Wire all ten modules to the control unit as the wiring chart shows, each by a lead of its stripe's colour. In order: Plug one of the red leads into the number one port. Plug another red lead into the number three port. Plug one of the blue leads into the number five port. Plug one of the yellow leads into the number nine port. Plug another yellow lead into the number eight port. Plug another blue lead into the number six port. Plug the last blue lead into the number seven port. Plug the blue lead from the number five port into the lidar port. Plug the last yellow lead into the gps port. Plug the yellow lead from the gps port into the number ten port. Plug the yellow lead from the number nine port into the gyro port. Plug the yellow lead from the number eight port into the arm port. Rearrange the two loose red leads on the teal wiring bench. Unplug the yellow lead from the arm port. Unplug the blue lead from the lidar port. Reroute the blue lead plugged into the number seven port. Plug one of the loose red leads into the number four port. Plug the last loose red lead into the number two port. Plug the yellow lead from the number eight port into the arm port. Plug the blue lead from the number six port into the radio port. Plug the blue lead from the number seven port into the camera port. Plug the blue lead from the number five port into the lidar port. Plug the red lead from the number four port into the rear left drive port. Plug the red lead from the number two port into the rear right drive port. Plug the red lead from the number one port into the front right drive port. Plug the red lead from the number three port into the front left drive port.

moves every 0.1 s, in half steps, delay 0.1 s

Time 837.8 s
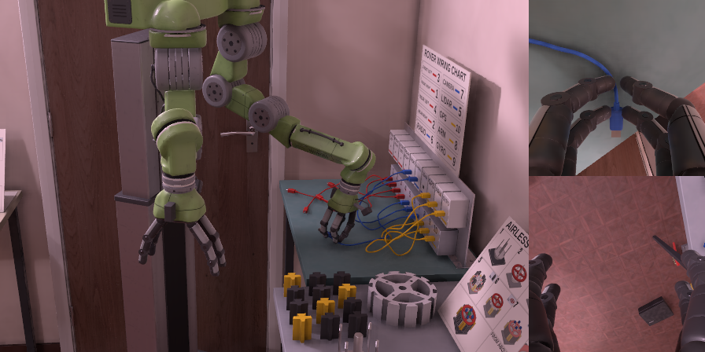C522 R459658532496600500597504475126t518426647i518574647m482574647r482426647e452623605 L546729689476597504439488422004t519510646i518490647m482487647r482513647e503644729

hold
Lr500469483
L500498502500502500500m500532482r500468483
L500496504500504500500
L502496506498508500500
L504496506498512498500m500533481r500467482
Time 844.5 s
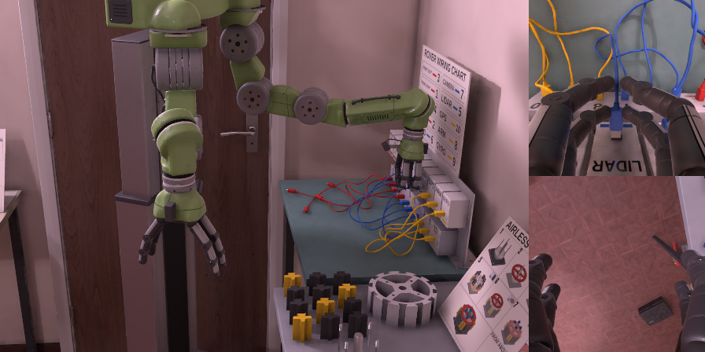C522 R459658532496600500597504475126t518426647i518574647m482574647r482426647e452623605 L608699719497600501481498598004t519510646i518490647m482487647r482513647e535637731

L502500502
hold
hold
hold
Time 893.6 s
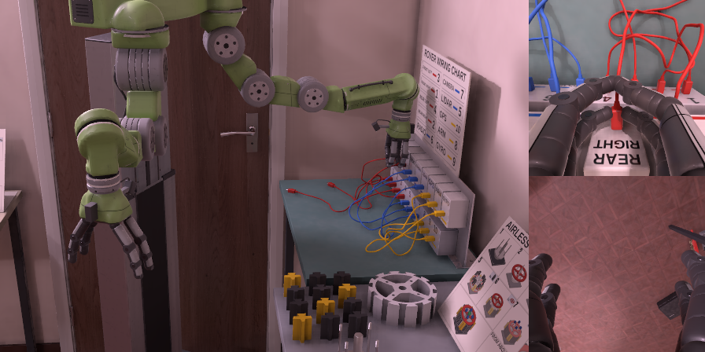C522 R425658530496600500594504466126t518426647i518574647m482574647r482426647e425623603 L608699767497600500482500598000t519501646i518495647m482489646r482512646e534633749

L496498500i500542467m500540473r500459473
L500498500t500482488i500532478m500531482r500468482
L500498500t500501497i500508493m500511495r500488495
Lt500515501i500490499m500495500r500504500
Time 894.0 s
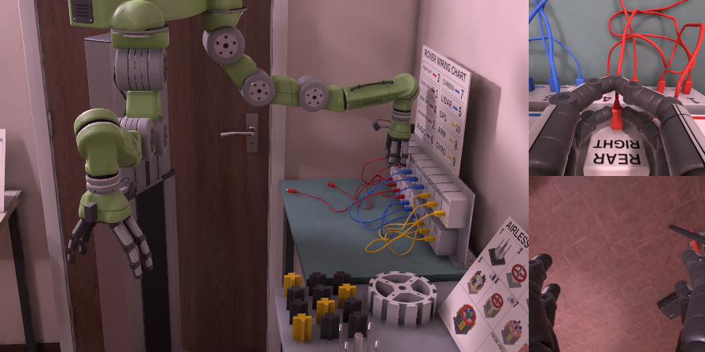C522 R425658530496600500594504466126t518426647i518574647m482574647r482426647e425623603 L608698767496600500482500598000t519503645i518495647m482488646r482512646e535633749

L496498500t499515501i500487500m500493501r500506500
L494496500m500493500r500506500
L494494500m500495501
L496490502m500499500r500501500
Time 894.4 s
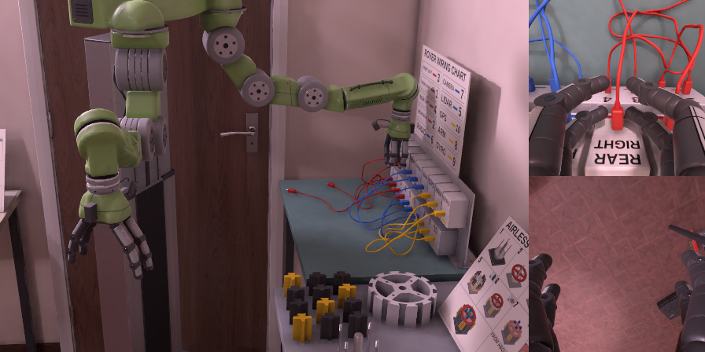C522 R425658530496600500594504466126t518426647i518574647m482574647r482426647e425623603 L608698767496600500482500598017t518517646i518484647m482482646r482518646e534633749

L498486502
L496480504500498500500r500499500
L482472510500492498500
L464470519500486496500
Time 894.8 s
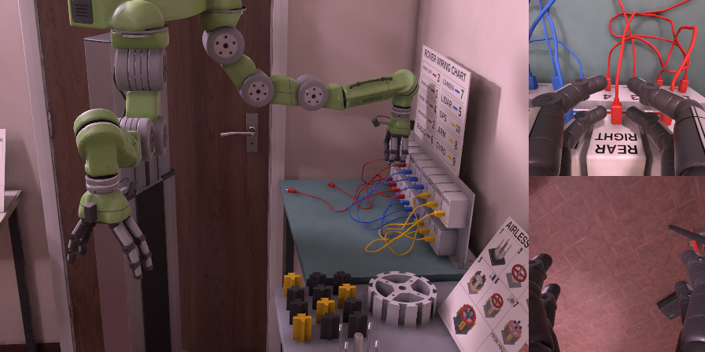C522 R425658530496600500594504466126t518426647i518574647m482574647r482426647e425623603 L606694768497600500479500598019t518518646i518482647m482482647r482518646e533632749

L456478523500478496500
L456488527500470496500
L465496529500464498500
L473502529500462500500
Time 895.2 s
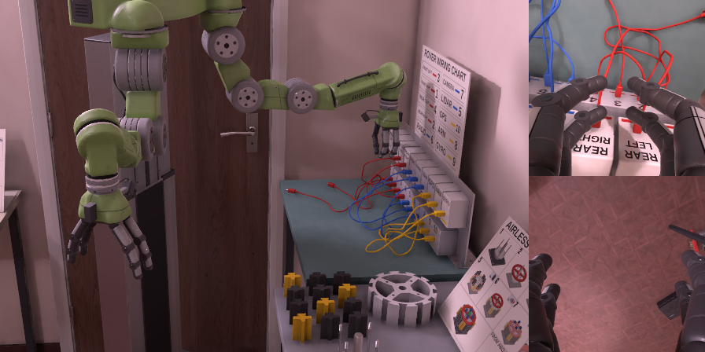C522 R425658530496600500594504466126t518426647i518574647m482574647r482426647e425623603 L598691773501600500463500593019t518518646i518482647m482482647r482518646e526635750

L477506528500462502500
L477508528500464500500
L477508528500464500500
L475506528500464500500
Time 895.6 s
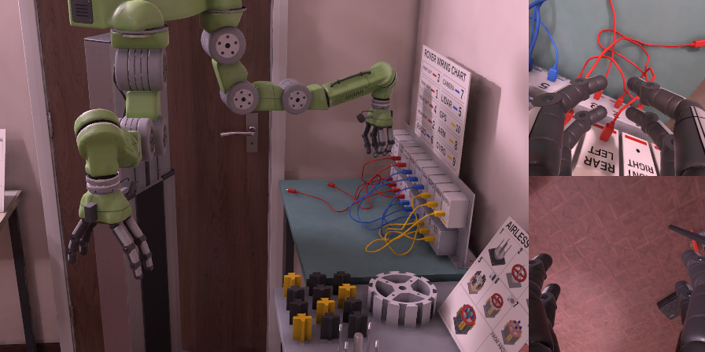C522 R425658530496600500594504466126t518426647i518574647m482574647r482426647e425623603 L591692779501600500436500577019t518518646i518482647m482482647r482518646e520636753

L474506526500464500500
L474506526502462500500
L477506528502462500500
L477506528500464500500
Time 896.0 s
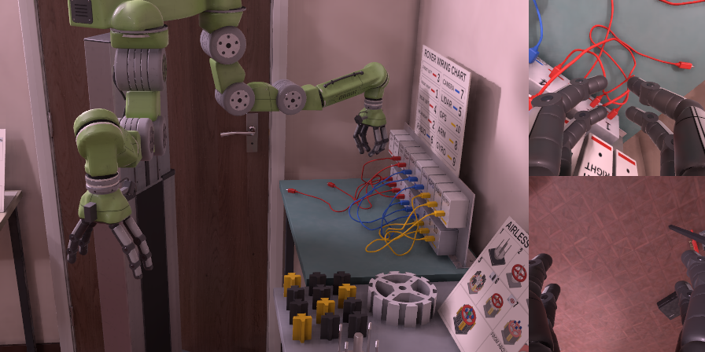C522 R425658530496600500594504466126t518426647i518574647m482574647r482426647e425623603 L585694784501600501418500557019t518518646i518482647m482482647r482518646e516637754

L477508528500464500500
L477506528500464500500
L475506528502464500500
L475506528502464498500
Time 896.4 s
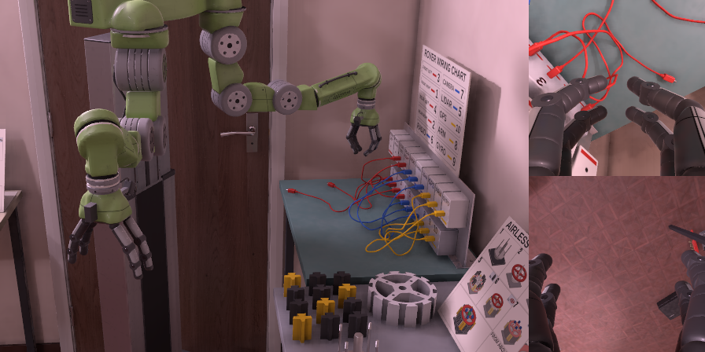C522 R425658530496600500594504466126t518426647i518574647m482574647r482426647e425623603 L580695789501600501407500536019t518518646i518482647m482482647r482518646e514638756

L475508528500462498500
L477506528500462500500
L476508526500464502500
L478510526502464500500
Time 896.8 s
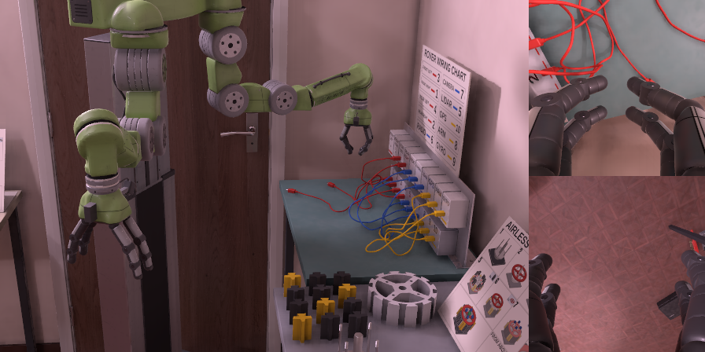C522 R425658530496600500594504466126t518426647i518574647m482574647r482426647e425623603 L574697794500600502400500506019t518518646i518482647m482482647r482518646e509638758

L476516524502464500500
L476520520502462500500
L478524518500462500500
L478530516500464500500
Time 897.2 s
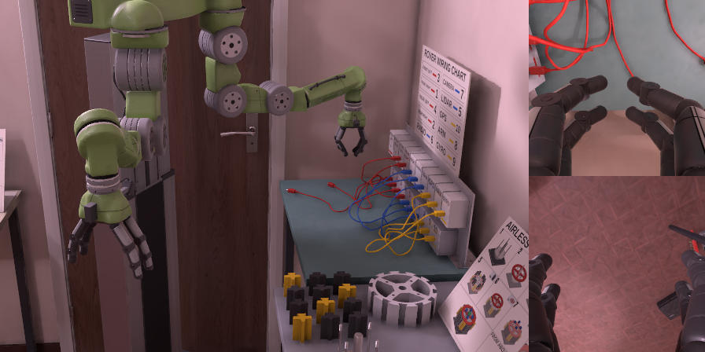C522 R425658530496600500594504466126t518426647i518574647m482574647r482426647e425623603 L569701798500600503402500478019t518518646i518482647m482482647r482518646e506640758

L478534514500464500500
L480534512502464500500
L478536512502464500500
L478536510500464500500
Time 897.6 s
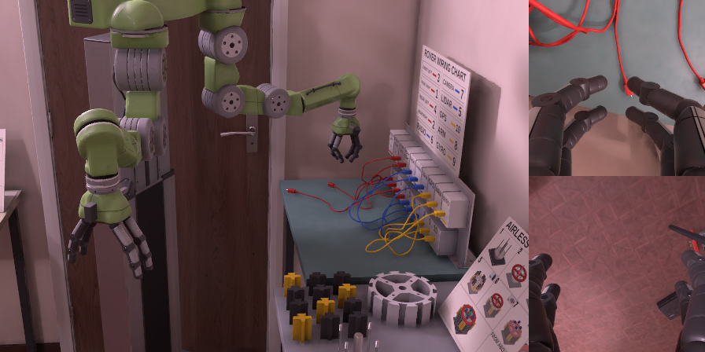C522 R425658530496600500594504466126t518426647i518574647m482574647r482426647e425623603 L565709799499600503412500453019t518518646i518482647m482482647r482518646e504642758

L478538510500462500500
L480542510500464500500
L484546510502470500500
L490548508502478500500
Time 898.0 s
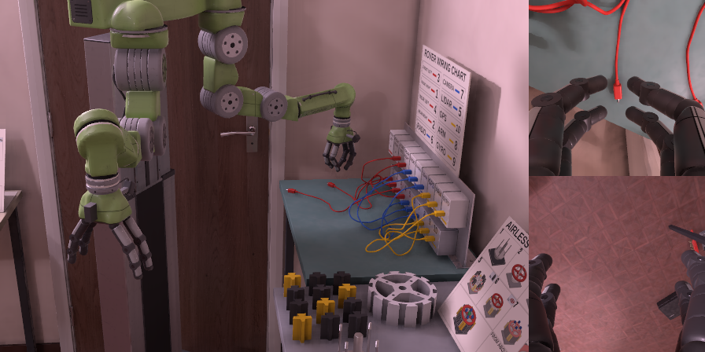C522 R425658530496600500594504466126t518426647i518574647m482574647r482426647e425623603 L561718800497600503426500432019t518518646i518482647m482482647r482518646e502645759

L494542506500488498500
L496532502500496498500
L498524500
L498518500
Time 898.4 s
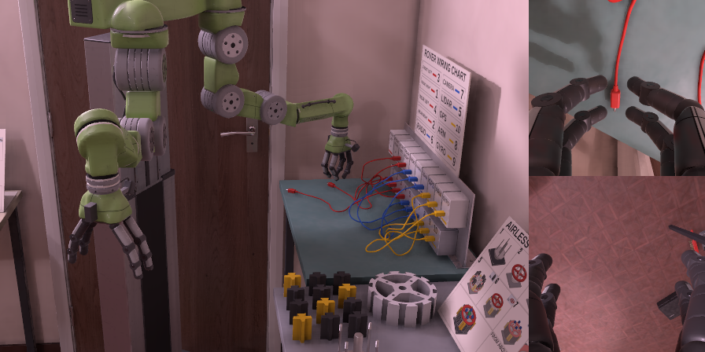C522 R425658530496600500594504466126t518426647i518574647m482574647r482426647e425623603 L560725800498600503430500428019t518518646i518482647m482482647r482518646e502647759

L498514502
L498510502
L498508502
hold
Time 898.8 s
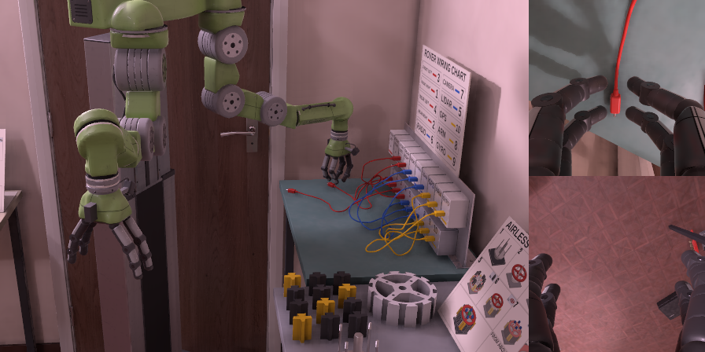C522 R425658530496600500594504466126t518426647i518574647m482574647r482426647e425623603 L560728800498600503430500428019t518518646i518482647m482482647r482518646e502648759

hold
L500500500
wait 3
L498502500
L500506500500502500500
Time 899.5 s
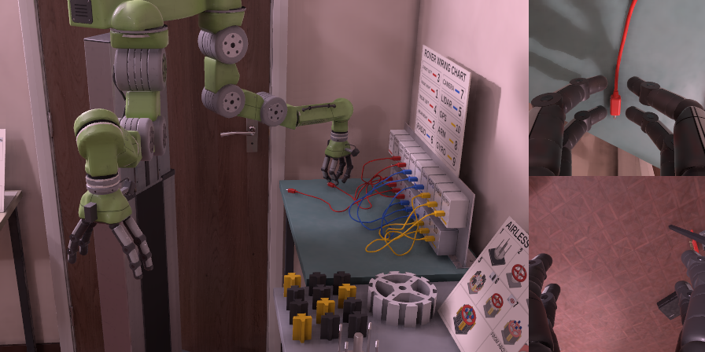C522 R425658530496600500594504466126t518426647i518574647m482574647r482426647e425623603 L560729800498600503430501428019t518518646i518482647m482482647r482518646e502648759

L500512500
L500514502500502500500
L500518500500502500500
L500516500
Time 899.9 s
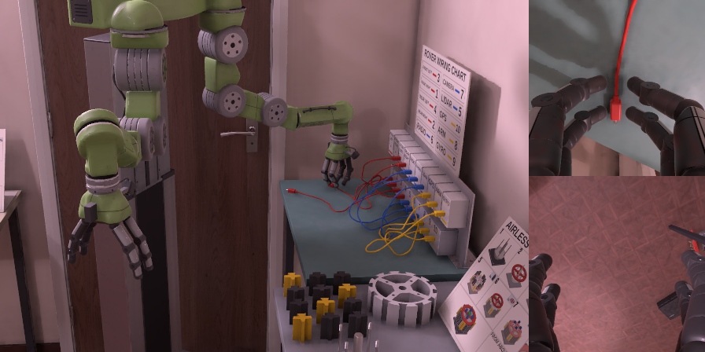C522 R425658530496600500594504466126t518426647i518574647m482574647r482426647e425623603 L561732800498600503429500430019t518518646i518482647m482482647r482518646e503649759

L500514500
L498510500
L498506500
L498504500
